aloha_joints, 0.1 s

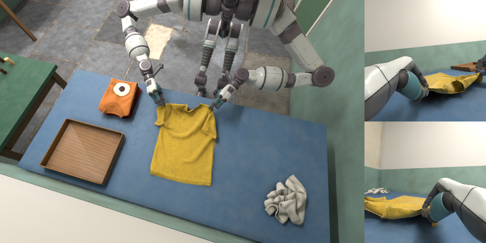R joints 19 70 -11 126 -31 -5 121, 626 -255 68, 45 64 -62, 79 4 61, 0, tips 21 51 151, 25 69 153, 9 55 79. L joints 74 57 -78 141 -28 -59 108, 581 33 74, 54 -51 -67, -79 -3 -61, 0, tips 18 -50 152, 25 -66 153, 9 -56 78. Torso joints 352. Base. Camera 1121 14 1053, -38 -12 -92, -25 97 -2
[1.283, 0.993, -1.369, 2.466, -0.488, -1.026, 1.883, 0.00, 0.018, -0.050, 0.152, 0.025, -0.066, 0.153, 0.009, -0.056, 0.078, 0.327, 1.227, -0.188, 2.204, -0.537, -0.091, 2.104, 0.00, 0.021, 0.051, 0.151, 0.025, 0.069, 0.153, 0.009, 0.055, 0.079, 0.352, 0.000, 0.000, 0.000]

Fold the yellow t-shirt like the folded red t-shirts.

[1.236, 0.993, -1.390, 2.474, -0.568, -1.044, 1.911, 0.00, 0.024, -0.069, 0.144, 0.029, -0.047, 0.145, 0.009, -0.056, 0.079, 0.239, 1.187, -0.121, 2.213, -0.569, -0.069, 2.087, 0.00, 0.024, 0.070, 0.144, 0.028, 0.050, 0.146, 0.009, 0.055, 0.080, 0.351, 0.000, 0.000, 0.000]
